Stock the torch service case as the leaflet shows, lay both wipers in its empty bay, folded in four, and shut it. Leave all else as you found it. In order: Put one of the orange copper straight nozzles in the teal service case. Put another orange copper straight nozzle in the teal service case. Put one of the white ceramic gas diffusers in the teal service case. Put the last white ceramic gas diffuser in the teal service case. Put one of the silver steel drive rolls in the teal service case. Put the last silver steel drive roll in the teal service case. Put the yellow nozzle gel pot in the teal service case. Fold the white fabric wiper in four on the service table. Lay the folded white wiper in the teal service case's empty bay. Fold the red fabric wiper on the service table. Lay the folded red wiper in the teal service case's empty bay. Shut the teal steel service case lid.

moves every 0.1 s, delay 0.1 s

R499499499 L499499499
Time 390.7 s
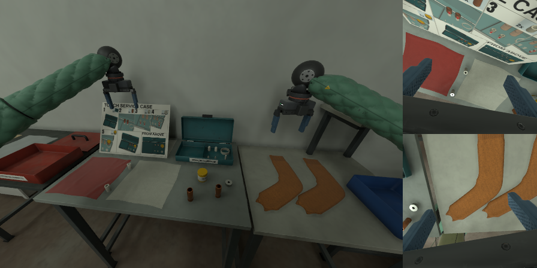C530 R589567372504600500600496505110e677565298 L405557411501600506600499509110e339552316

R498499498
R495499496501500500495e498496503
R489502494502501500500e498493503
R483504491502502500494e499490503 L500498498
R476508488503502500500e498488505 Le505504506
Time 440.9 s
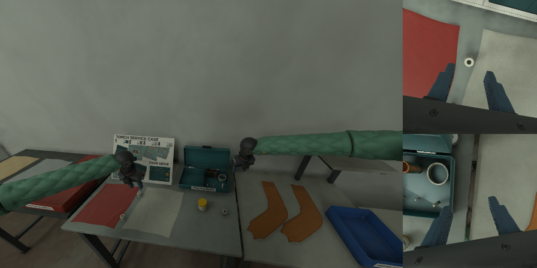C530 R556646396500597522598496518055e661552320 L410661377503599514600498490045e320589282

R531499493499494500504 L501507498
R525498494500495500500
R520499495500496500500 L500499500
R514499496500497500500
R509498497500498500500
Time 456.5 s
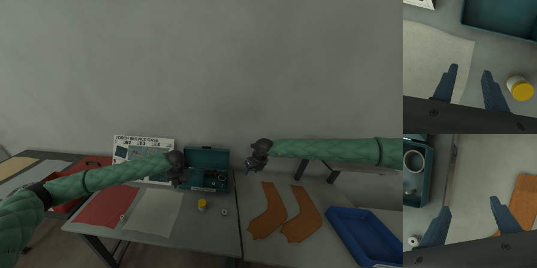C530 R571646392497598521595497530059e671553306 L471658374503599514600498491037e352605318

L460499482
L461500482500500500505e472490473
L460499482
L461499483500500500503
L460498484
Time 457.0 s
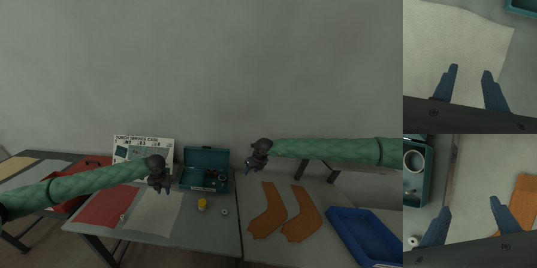C530 R572646392497598521595496530059e671553306 L451658365503599515600498490037e335599302

L459498484
L458497484
L461497483e478483468
L461497482
L462497482
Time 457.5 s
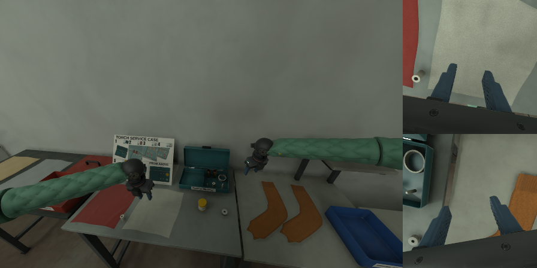C530 R572646392497598521595496530059e671553307 L430657357503599515600498490040e321591283

L465500483500500500505
L465505484
L470512486
L474516487500500500497
L480517489
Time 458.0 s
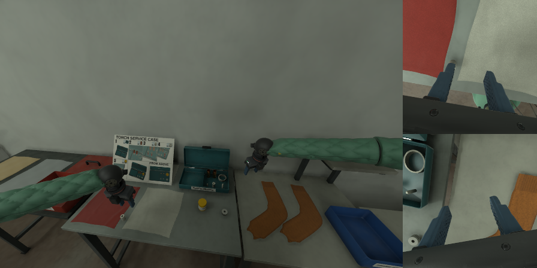C530 R572646393497598521595496530059e671553307 L410659349503599515600498490045e312583264

L485515491
L490510493
L494505495
L497501497
hold
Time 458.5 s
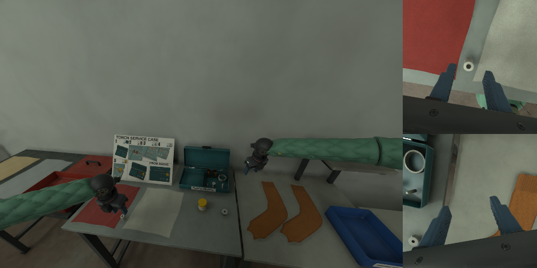C530 R572646393497598521595496530059e671553307 L402666345503599514600498490042e309581257

hold
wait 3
L502499499
hold
hold
hold
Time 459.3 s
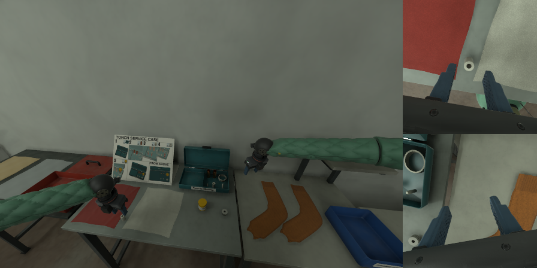C530 R572646393497598521595496530059e671553307 L402667345503599515600498490042e309582257

L500500499
L500501499500500500503
L500504499
L500507499500500501496
L500510499
L501512499500499500491
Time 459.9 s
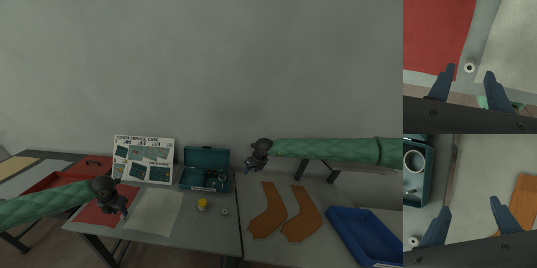C530 R572646393497598521595496530059e671553307 L402669345503599514600499490045e309582257

L501514499
L501514499
L500512499e503505507
L499510499
L499506499
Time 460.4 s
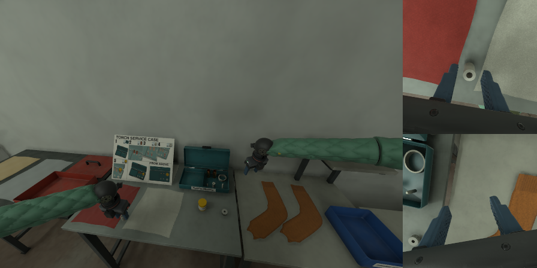C530 R572646393497598521595496530059e671553307 L402676344503599514600498491036e310585258

L500503499500500500503
hold
hold
L501499499500500500496
hold
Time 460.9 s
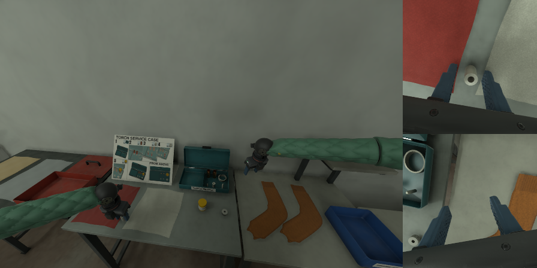C530 R572646393497598521595496530059e671553307 L402679345503599514600498491039e310586258

hold
hold
hold
L500498499501500501465
hold
L500499499500500500500
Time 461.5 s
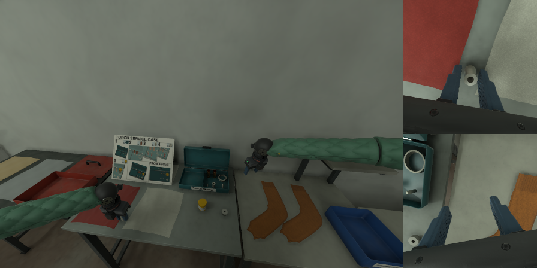C530 R572646393497598521595496530059e671553307 L402679345502599514600499491017e310586258

hold
hold
hold
L501496499
L501494499
L502490500
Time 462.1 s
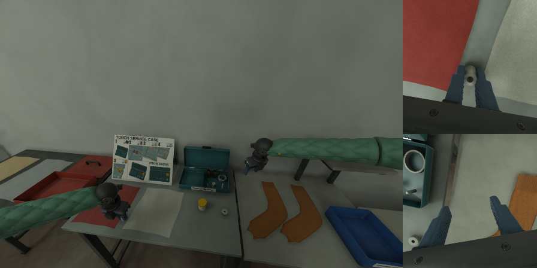C530 R572646393497598521595496530059e671553307 L402678345502599514600499491016e310586258

L503486501
L503480502
L504477503
L509475505
L516477507
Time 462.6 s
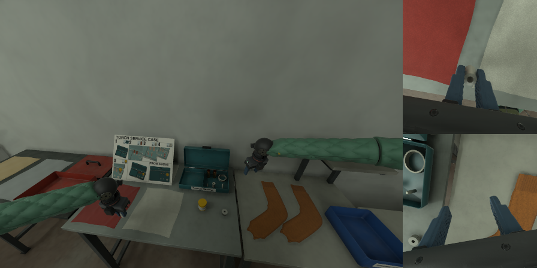C530 R572646393497598521595496530059e671553307 L403672345502599514600499491016e310584259

L522483508500501499500
L527487509
L531492510500500500500e514513534
L533496511
L534497513
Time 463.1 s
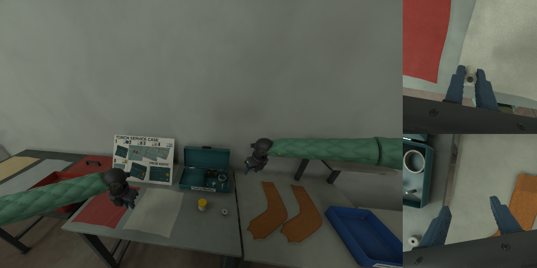C530 R572646393497598521595496530059e671553307 L415663350503599514600498491016e314587269

L535497512
L535496514
L534496515
L535497515
L535498513e526513536
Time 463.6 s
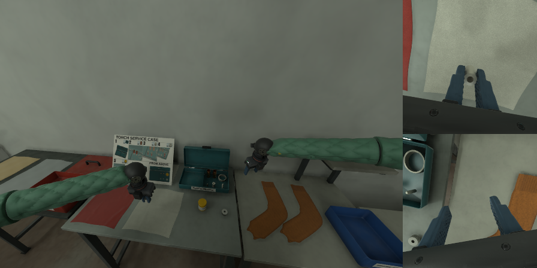C530 R572646393497598521595496530059e671553307 L431662357503599514600498491016e324595287

L533497512
L533496513
L532496514
L532497514
L533497514
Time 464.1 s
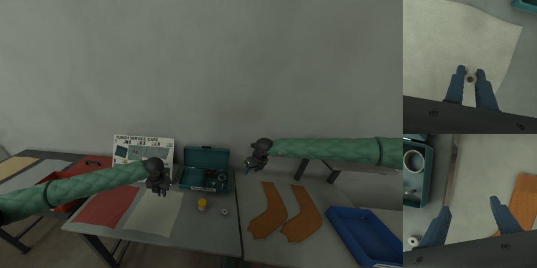C530 R572646392497598521595496530059e671553307 L451661365503599514600498491016e337601303

L533497515e531507530
L533498515
L532498514
L531497513
L530496514
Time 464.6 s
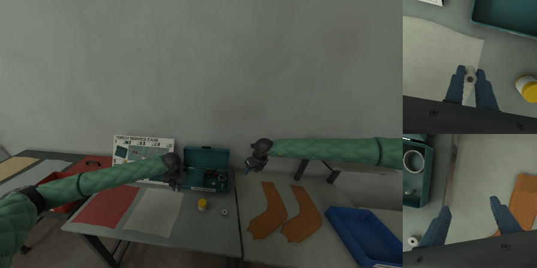C530 R572646392497598521595496530059e671553306 L469661373503599514600498491016e352606317

L532496514
L533497513e533503524
L533498514
L533499514
L531502514
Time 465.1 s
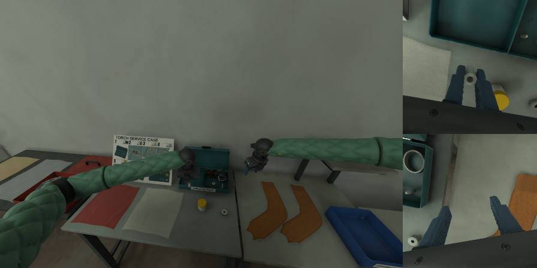C530 R571646392497598521595496530059e671553306 L486660381503599514600499491016e367608329

L530505515
L527507514
L526508514
L523507512e528503513
L521506511
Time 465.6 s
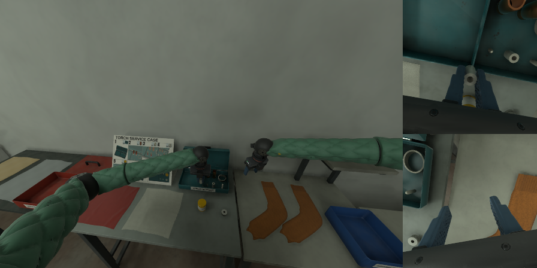C530 R571646392497598521595496530059e670553306 L501663389503599514600499491016e383611336

L517504509
L514504507
L509502504
L505501502
hold
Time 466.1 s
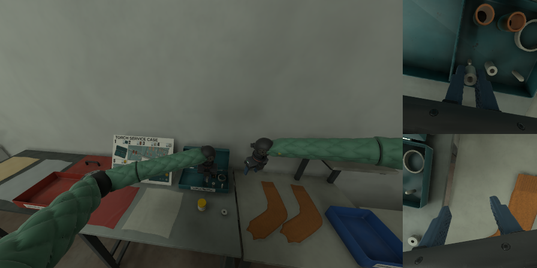C530 R571646392497598521595496530059e670553306 L510666393503599514600498491016e392611340

hold
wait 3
L498498499
hold
hold
hold
